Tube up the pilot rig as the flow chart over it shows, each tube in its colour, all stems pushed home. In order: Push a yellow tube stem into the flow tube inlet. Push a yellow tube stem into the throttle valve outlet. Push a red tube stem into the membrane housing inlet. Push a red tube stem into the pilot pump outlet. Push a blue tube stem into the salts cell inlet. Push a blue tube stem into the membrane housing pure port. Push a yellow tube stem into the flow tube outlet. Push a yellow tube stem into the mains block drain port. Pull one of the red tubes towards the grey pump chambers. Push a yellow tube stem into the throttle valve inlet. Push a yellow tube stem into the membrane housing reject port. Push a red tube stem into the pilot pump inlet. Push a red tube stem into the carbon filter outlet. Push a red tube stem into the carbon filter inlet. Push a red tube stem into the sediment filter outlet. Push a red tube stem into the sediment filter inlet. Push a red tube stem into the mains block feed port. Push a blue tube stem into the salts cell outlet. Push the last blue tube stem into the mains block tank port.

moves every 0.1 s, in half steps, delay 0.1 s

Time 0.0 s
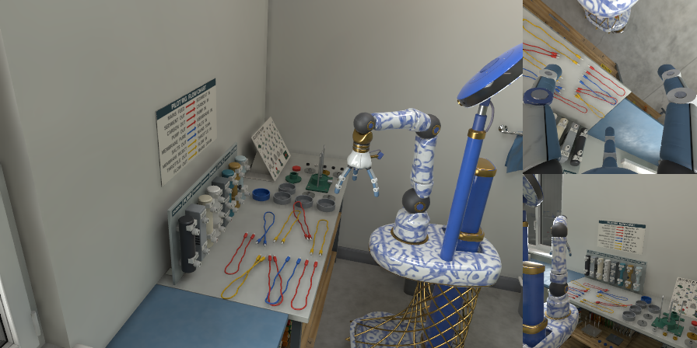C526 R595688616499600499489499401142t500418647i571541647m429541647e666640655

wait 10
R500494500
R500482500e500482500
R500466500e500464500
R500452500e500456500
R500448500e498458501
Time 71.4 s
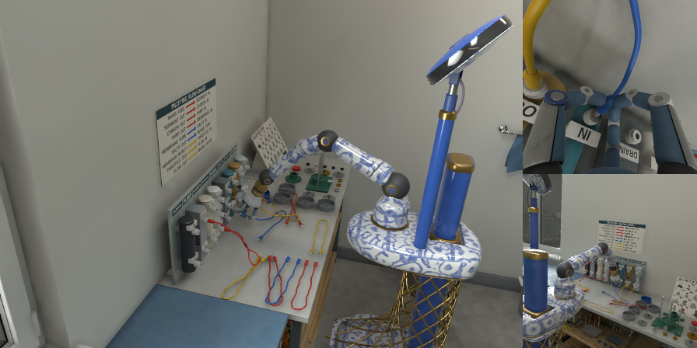C526 R486777709456589512483506402008t500486631i508509631m497509631e577672693

R478474503495510504500t500525481
R467482502495512504500t500525480m521480469
R465490500
R463494503
R465494502
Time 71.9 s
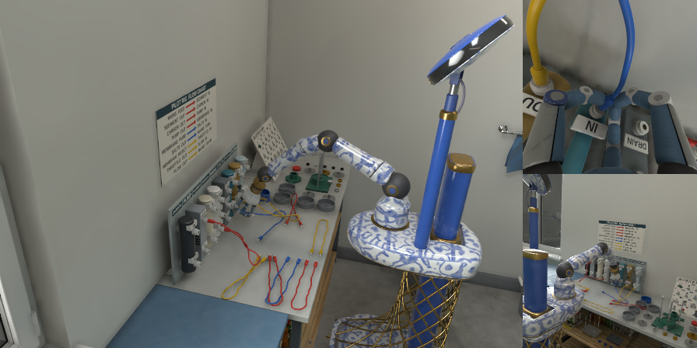C526 R484774709457589513474501403008t500485632i510507631m499509631e577672692

R467494502
hold
hold
R488494495t500521485i476486479m516484478
R505496490t500508496i490494495m506494494
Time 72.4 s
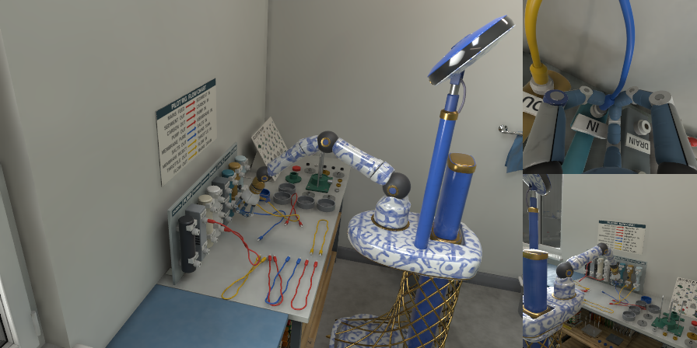C526 R482774709456589513474501403008t500485633i510507631m500509631e577673692

R515498489t500500499i500499500m500500499
Rt500499499i501500500m500500499
R507500496503492497500t500499498i502501499m500501499
R504500499507484496500t500499498i502502499m499502499
R502502499507482496500t500496499i505503500m494503500
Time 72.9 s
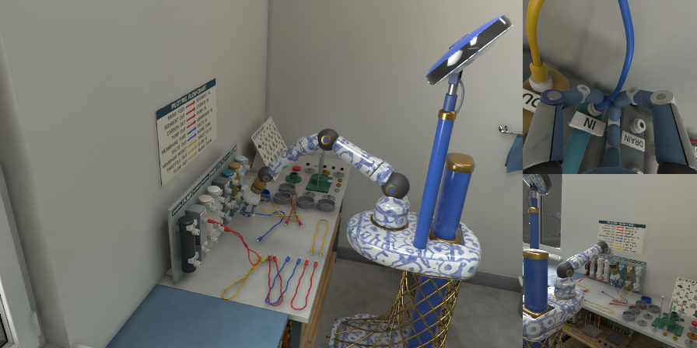C526 R484773708456589512478503402012t500481633i512507632m498509631e578670692

R502500499507482496500t500493500i506503501m486505501
R502500501506488498500t500494500m486502502
Rt500499500i504502501m489500501
Rt500503500
Rm497499500
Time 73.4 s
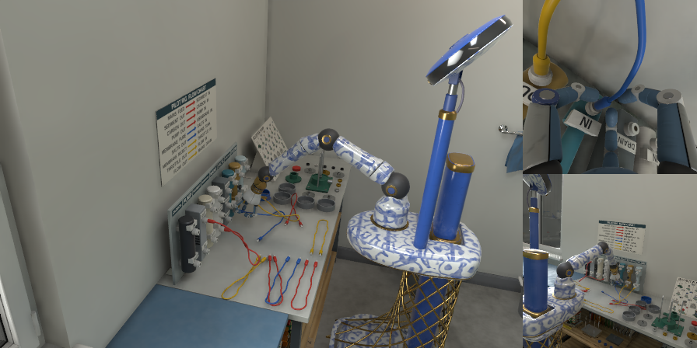C526 R485774708456589512489508401028t500475633i518511632m483512632e578671693

Rt500499500i502501500m497501500
Rt500496500i504502500m495502500
hold
hold
hold
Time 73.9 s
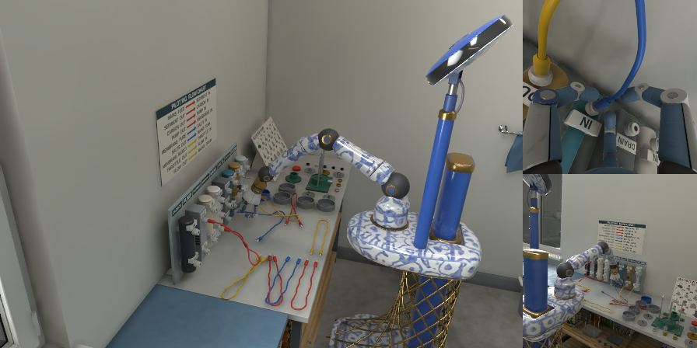C526 R485774708456589512489508401036t500474633i522513633m478513632e578671693

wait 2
R504494499
R508486498
R519480494
R533472490
R554458486
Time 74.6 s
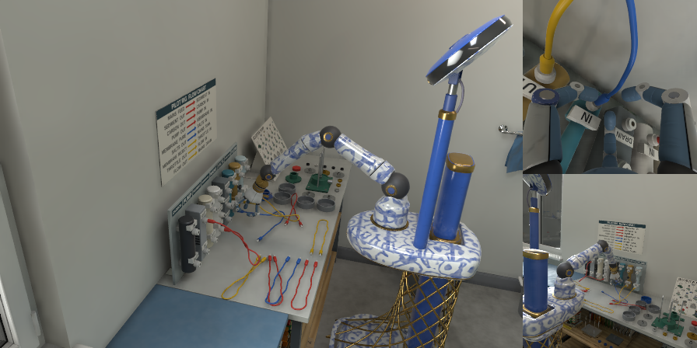C526 R488771707456589512489508401037t500474633i523513633m477513632e580667693

R569450479501494496500
R567464461505466484500
R556488443508434472500
R535512437507414467500
R517528438503404468500
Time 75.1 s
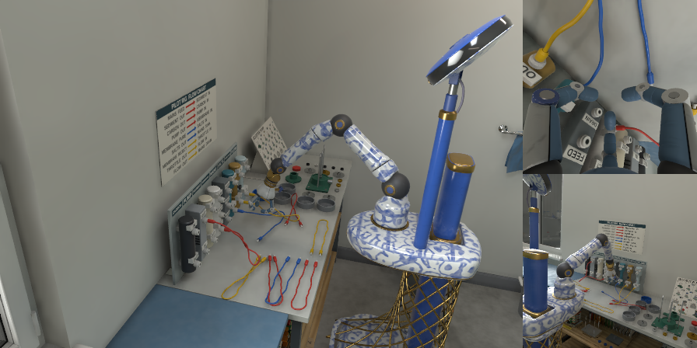C526 R504763697465594504522512403037t500474633i523513633m477513632e590654694

R507538439498400473500
R507546441493402477500
R506562452491418484500
R503578463491440490500
R502572480494468495500
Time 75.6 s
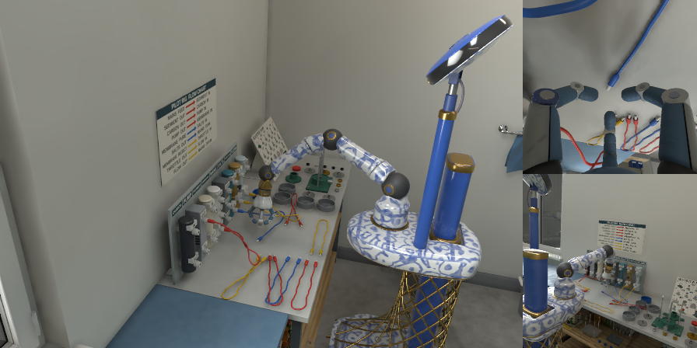C526 R507777682492598483587499451037t500474633i523513633m477513632e584675705

R502554493
R500528500
hold
hold
hold
hold
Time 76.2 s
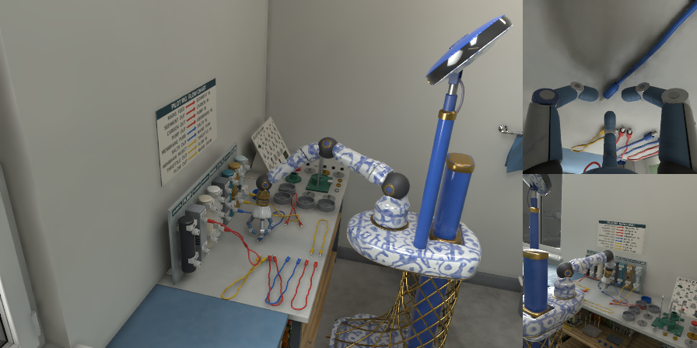C526 R507786680495598481591497459037t500474633i523513633m477513632e580685705

R506516498t500504500i498498500m502499500
R512532498501498502500t500507500i496497500m504498500
R508534500
R504526501i495498500m504498500
R500520500t500503500i495498500m504497500
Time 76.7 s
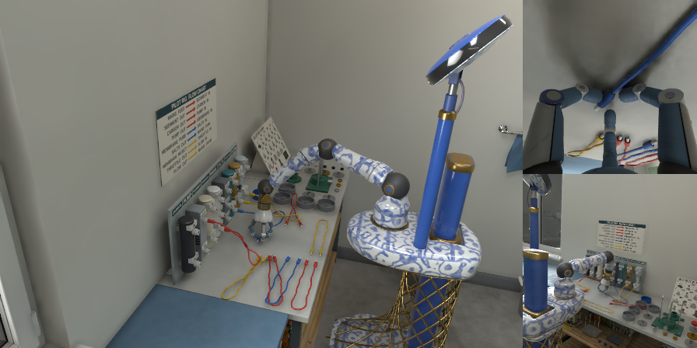C526 R509792680494598481592498460028t500480633i519511633m480512632e580687706

R500512500i496498500m504497500
R499510498t500503499i497498501m504497500
Rt500503500i498498502m504498500
R499508498t500498500m499500500
Rt500503498i497497499m507496496
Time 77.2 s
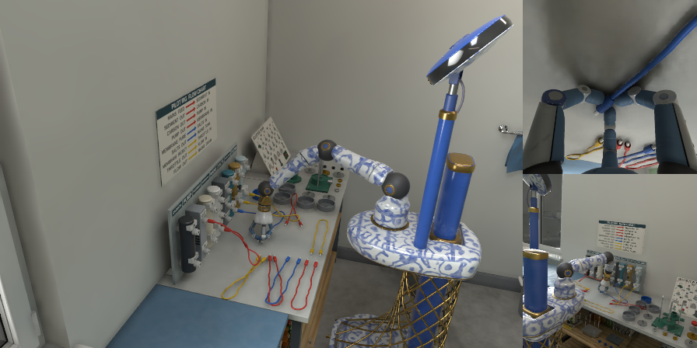C526 R509794680494598482592498460017t500483632i513508630m485509633e580688705

R499506498t500513492i485491489m518489485
Rt500522485i477486478m527484474
R499502498t500523483i476485475m525484473
Ri479485477m521484476
R500500500t500523483
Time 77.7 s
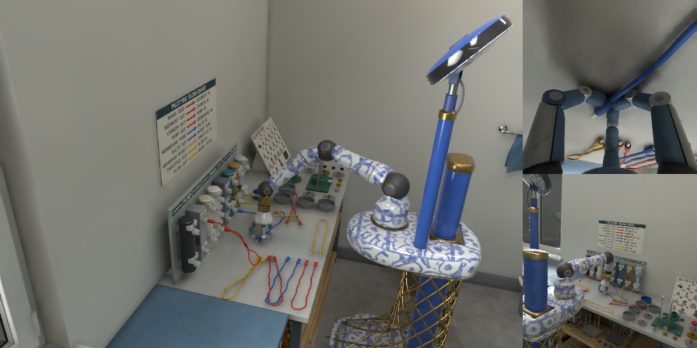C526 R509794680494598481592498460008t500485630i507507628m494508628e580688705

R500496500i478484477m521483476
R500482500t500523483
R500460500t500522484i478484478m520483477
R500432500t500520487i481486482m517485481
R501412498500502500500t500518488i483487484m516486483
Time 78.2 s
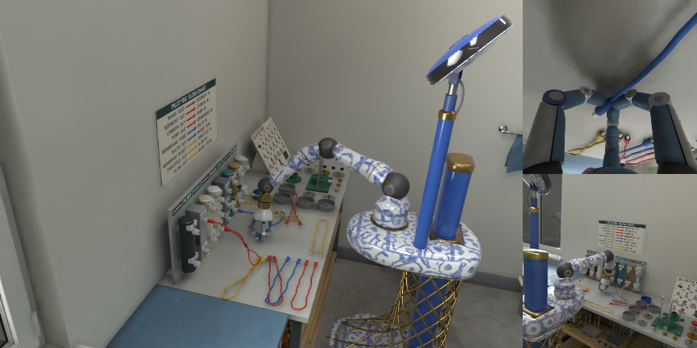C526 R509788680494598481592498460008t500485631i507508629m495509630e581685705

R498394494501510502500t500520486i482486482m517485481
R493384492503516503500t500522484i479484479m519483478
R490380486503522503500t500524481i477483475m521482474
R488380483504528505500t500525480i476483473m522481472
R488382481504532507500m523481472e529430470
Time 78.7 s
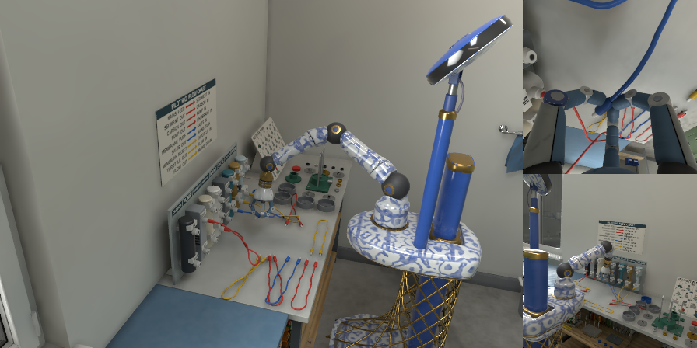C526 R507759678488598485585502448008t500485632i507508630m495509630e587666702

R485382479504534507500
R482386474503544511500
R475396466501558518500
R468426457499574525500
R462462451495584533500
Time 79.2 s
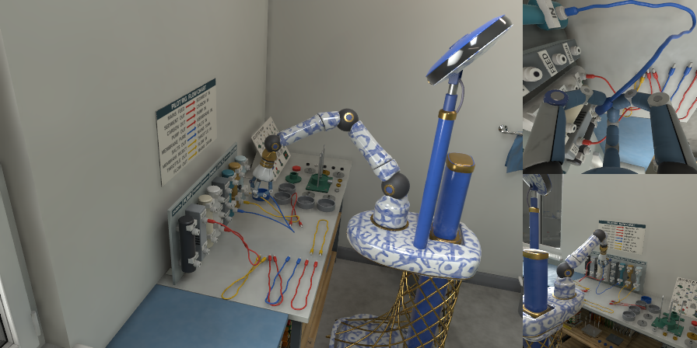C526 R501729671472596496554513417007t500485632i507508630m495509630e595647691

R451498450491586538500
R442522455487580540500
R432546477488554531500
R427560501495526516500
R441554514
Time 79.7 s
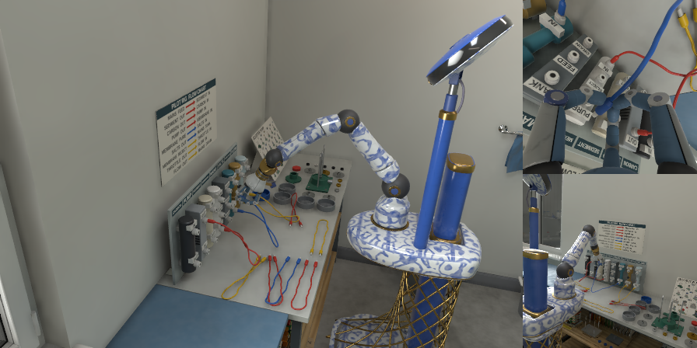C526 R486732661448584513490510401007t500485632i507508630m495509630e591641669

R460540512499502502500
R481522506
Rt500524481i477483474m522482473
Rt500521485i480485480m518484479
Rt500519487i482486483m516485482
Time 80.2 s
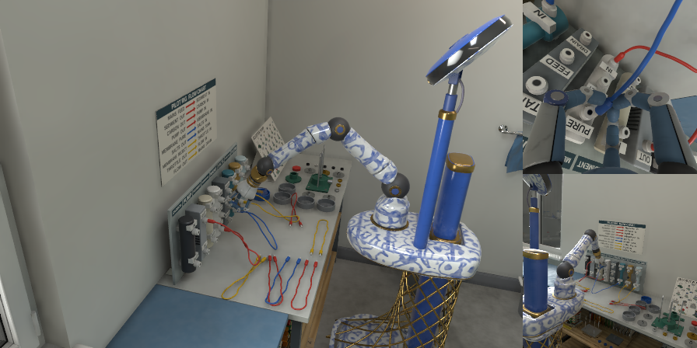C526 R478739663447584514488509401007t500485632i507508630m495509630e583650668

Rt500520486
hold
hold
hold
hold
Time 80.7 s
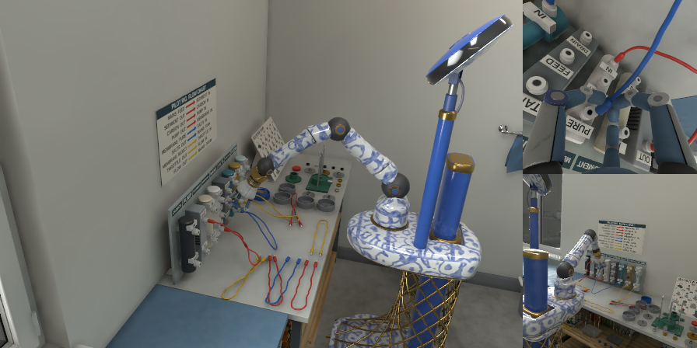C526 R478739663447584514488509401008t500485633i507508630m495509631e583650668

hold
hold
hold
hold
hold
hold
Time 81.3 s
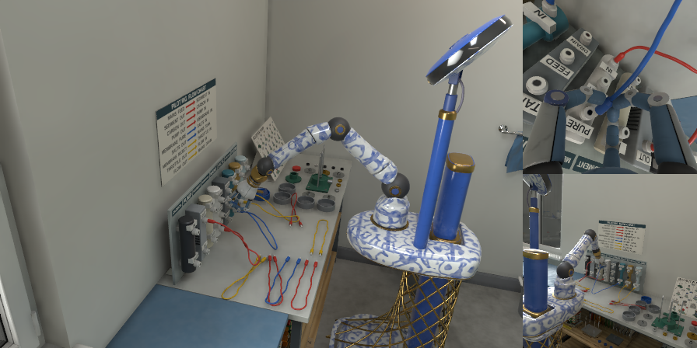C526 R478739663447584514488509401008t500485633i507508630m495509631e583650668

R497500503
R491502505499500498500
R489506505
R489506505499500498500
R487502506
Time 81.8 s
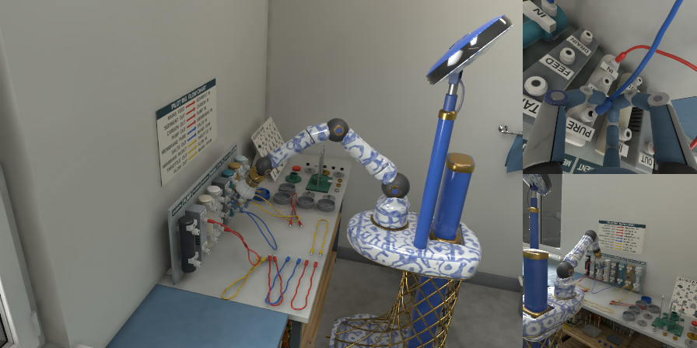C526 R477740664448584514488509401008t500485633i507508630m495509631e581651669

R487500506
R487500504
R489496503
R492494500
R492486500t500521484i480485480m518484480
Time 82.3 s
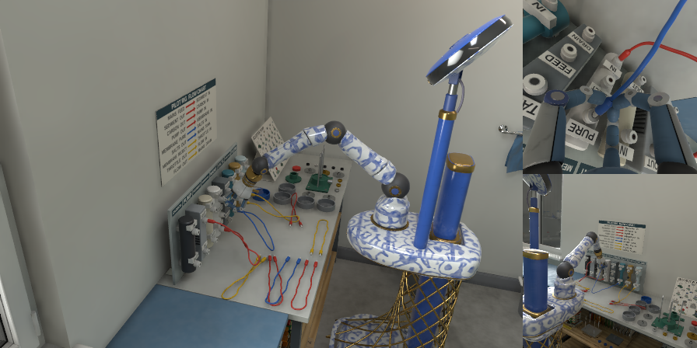C526 R474740665448584514488509401008t500485633i507508630m495509631e579654670

R492476500498504499500t500523482i478484477m520483476
R487470500493510498500t500525479i476483473m521482472
R477476501491512497500t500526478i474482471m522481470
R470486503493510496500
R470494503496506499500
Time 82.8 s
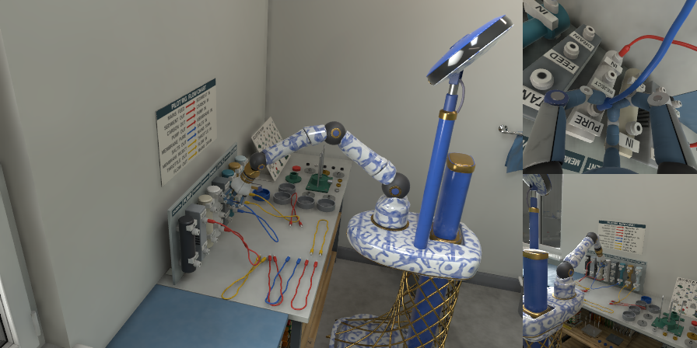C526 R472737665451586513482505402007t500485633i508507630m496508631e578656670

R468496505
R474498504t500527478
R476496503
hold
hold
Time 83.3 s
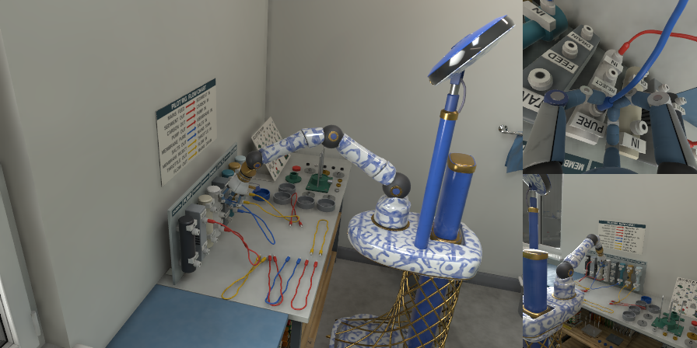C526 R471737665453587513479503402007t500485633i508507630m497508631e576659670

hold
hold
hold
hold
hold
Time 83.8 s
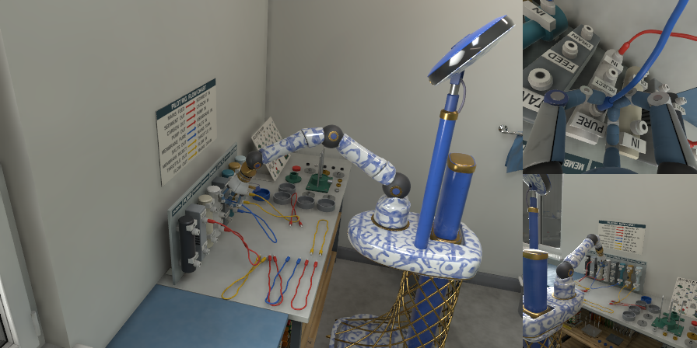C526 R471737665453587513479503402007t500485633i508507630m497508631e576659670

hold
hold
hold
hold
hold
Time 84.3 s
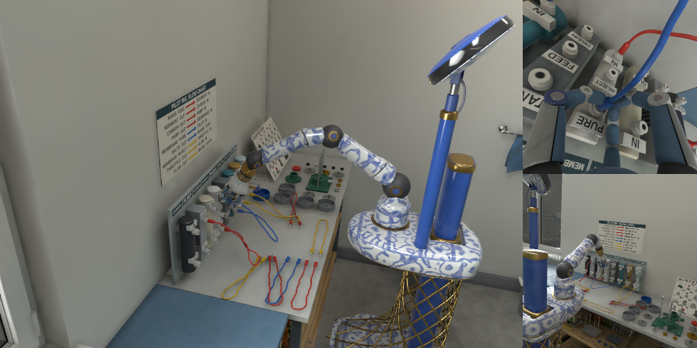C526 R471737665453587513479503402007t500485633i508507630m497508631e576659670

hold
R491496497m522483471
R505494494500498500500t500520484i480487480m516487480
R508490493t500504495i497496495m499497494
R512484492t500491499i513505501m485506501
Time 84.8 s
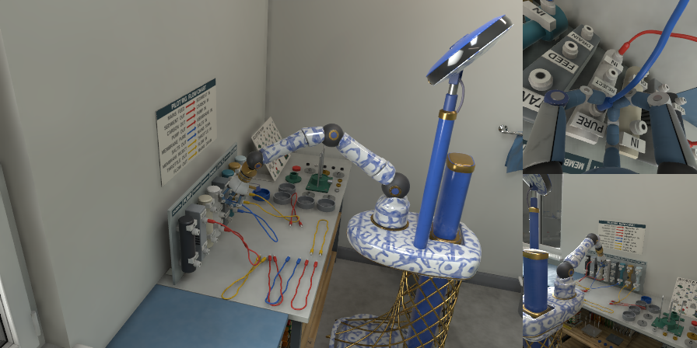C526 R471737665453587513479503402007t500485633i508507631m496508631e577657670

R522474489t500489499i517507502m482507502
R536468487t500489499i519508503m482505503
R552464486t500494500i509504502m490502502
R570458483501498498500t500499500i502501500m496500500
R590468481504486493500
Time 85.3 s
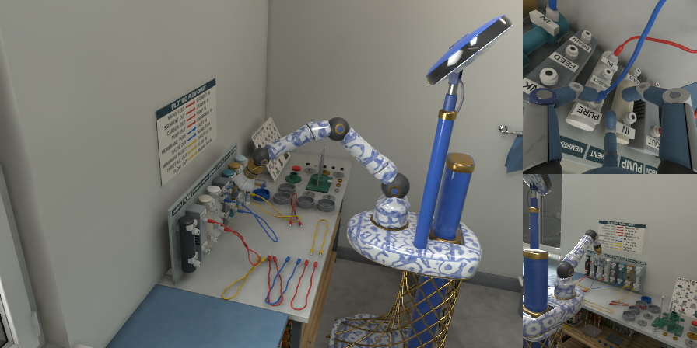C526 R478730662452587512480503402039t500472632i525514632m477514633e584648670

R606492484509470487500i498500500
R610524490511456480500t500501500
R607550495513444475500
R602564498513438473500e529496546
R600568499509436474500e521502550
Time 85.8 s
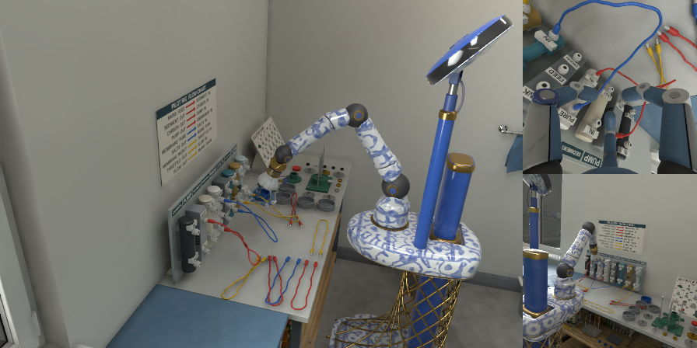C526 R506732659460591507511512401038t500473633i523514632m477514632e600636672

R601570501507434475500e517506549
R602570498506434477500e513510550
R600568499502434480500
R599568501499434482500
R599570501497434484500
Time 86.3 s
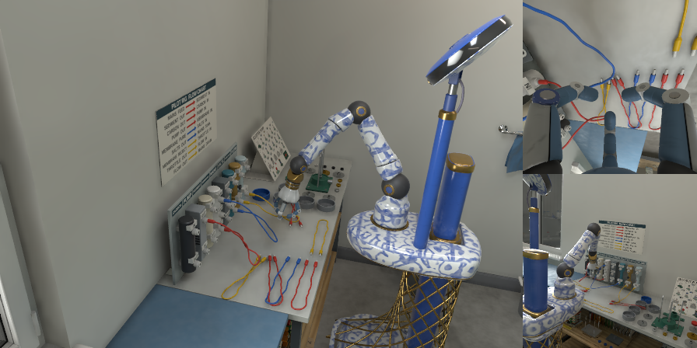C526 R533750659478598496567512426037t500474633i523514632m477514632e605637685

R598570499496434487500
R596570498494434487500
R590574500492438488500
R571582501491452492500
R548586500494468495500
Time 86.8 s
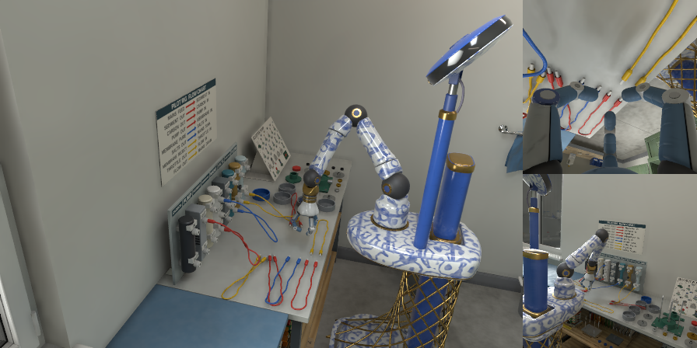C526 R560770659497599484598500478037t500474633i523514632m477514632e605647701

R523572499
R506550500499496498500
R501526502500500500500
hold
hold
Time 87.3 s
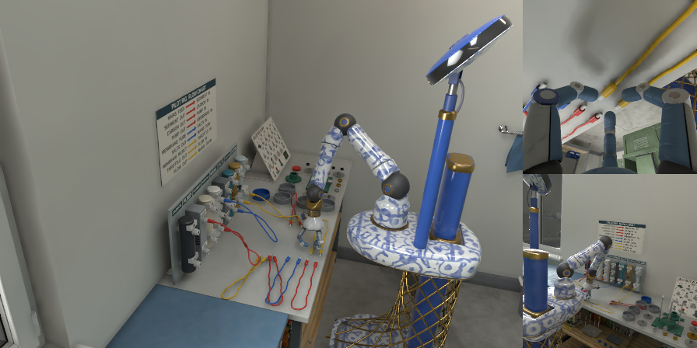C526 R566786659502598480600497493037t500474633i523514632m477514632e597657704

R499498498
R500500500t500502500i498498500m502499500
R501510502500502500500t500505500i496497500m504498500
R502522501
R502528501500502500500t500504500i496498500m504498500
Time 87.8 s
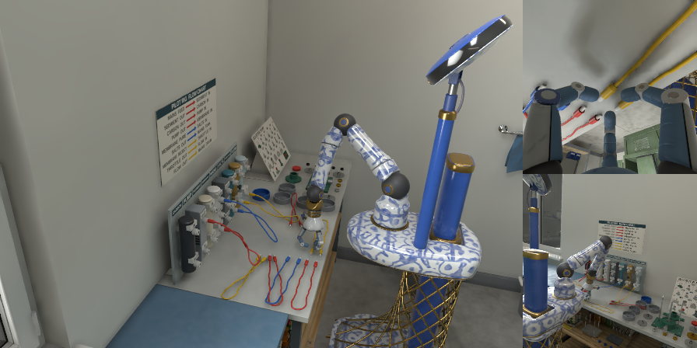C526 R566787659501598481600497492034t500475632i521512632m478513632e596657704

R500526500t500503500i496498500m504497500
R500520500t500503500i496498500m504497500
R500512500t500503500i496498500m504497500
R500506500t500503500i496498500m504498500
R500504500t500504500i497498501m504498500
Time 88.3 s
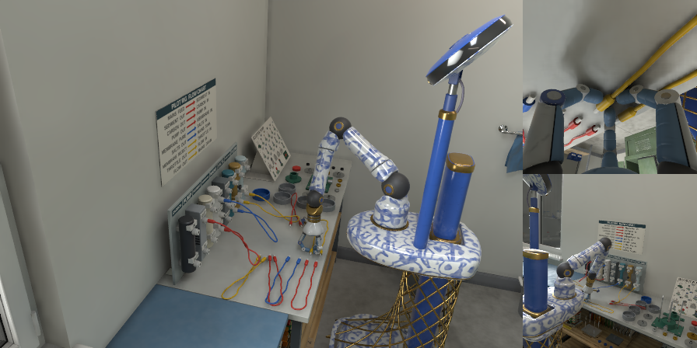C526 R567793659501598481600497491021t500481633i515509632m484509632e591660702

Rt500499500i497498501m504498500
Rt500504498i496497498m506497497
R500502500t500514491i484490488m517490486
R499500498t500523483i476485475m525485473
R500498500t500523482i476485474m524484473
